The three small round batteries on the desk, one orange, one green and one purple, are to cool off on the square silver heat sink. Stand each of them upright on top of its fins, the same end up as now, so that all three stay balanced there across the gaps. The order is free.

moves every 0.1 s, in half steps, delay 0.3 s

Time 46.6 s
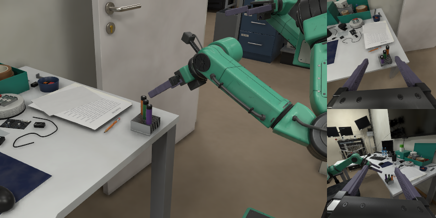C527 R558549513420507441443521579080e653589517 L501595463441564550564500576080e582579381

done
